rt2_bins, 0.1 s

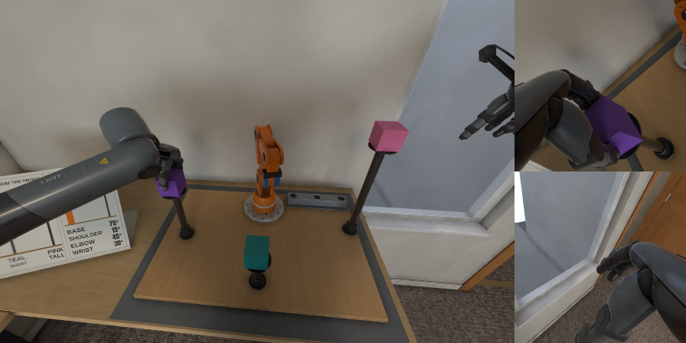R 611 -537 397, 28 9 -95, 31 -95 0, 82, tips 17 -3 124, 28 96 125, 6 96 125, -13 40 67. L 607 253 251, 1 13 -99, -100 7 0, 54, tips 17 -12 123, 27 -82 125, 6 -82 124, -13 -42 57. Base. Head 1 36. Camera 138 1 620, 81 1 -59, 1 -100 0

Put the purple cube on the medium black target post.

0 128 128 128 128 128 128 36 128 128 128 128 128 128 128 128 128 128 128 128 128 128 128 128 128 128 150 127 135 129 128 123 128 128 124 129 128 128 128 128 128 128 128 128
